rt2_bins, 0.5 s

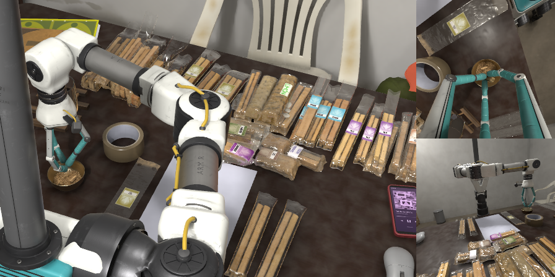R 484 258 803, 0 0 -100, -53 85 0, 7, tips 0 -4 196, 11 3 199, -13 4 199. Camera -402 -393 1899, 68 24 -69, 34 -94 2

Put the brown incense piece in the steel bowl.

0 128 129 128 128 128 129 255 128 127 129 127 129 128 128 128 128
